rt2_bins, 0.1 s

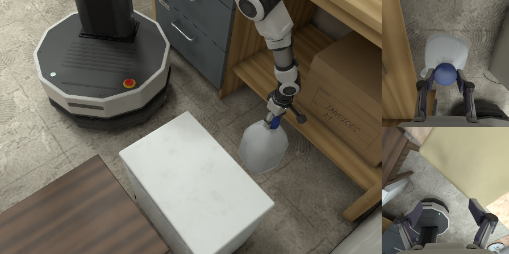R 680 -247 731, 0 0 -100, 0 -100 0, 96. L 283 709 269, 0 0 -100, 69 -73 0, 48. Camera 1028 467 1290, -55 -4 -83, -12 99 3

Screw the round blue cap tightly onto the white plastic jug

0 128 128 128 128 128 128 0 128 129 128 128 128 128 153
